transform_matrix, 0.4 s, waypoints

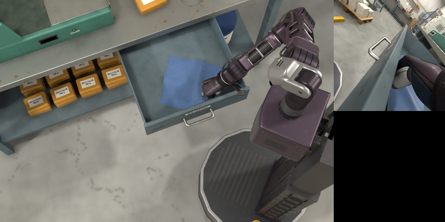R 310 -133 731, 0 0 -100, 73 68 0, 0, tips 12 30 106, 18 41 105, 3 43 106, -10 39 103, -23 40 92. Camera 147 504 2571, 15 -27 -95, -91 -41 -3
matrix: -0.682 0.731 0.004 0.310 0.731 0.682 -0.004 -0.133 -0.006 0.001 -1.000 0.731; gripper: 0.000; thumb: 0.012 0.030 0.106; index: 0.018 0.041 0.105; middle: 0.003 0.043 0.106; ring: -0.010 0.039 0.103; little: -0.023 0.040 0.092

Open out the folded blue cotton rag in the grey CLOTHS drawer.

matrix: -0.683 0.730 0.003 0.310 0.730 0.683 -0.002 -0.133 -0.004 0.001 -1.000 0.731; gripper: 0.008; thumb: 0.013 0.025 0.105; index: 0.018 0.052 0.106; middle: 0.003 0.054 0.106; ring: -0.011 0.053 0.103; little: -0.024 0.056 0.093
